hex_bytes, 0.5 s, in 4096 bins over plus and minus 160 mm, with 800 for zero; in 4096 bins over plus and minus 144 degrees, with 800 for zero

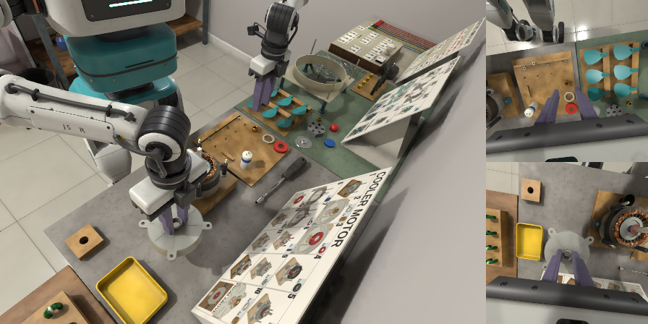R -70 538 270, 0 100 -1, 64 0 77, 27. L 128 534 687, 0 100 1, 64 0 76, 40. Base. Camera 654, 10 76 64, 99 -13 0

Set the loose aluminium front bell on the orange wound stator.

9A4B014188028027ECFF2802802807800800800B04800800800
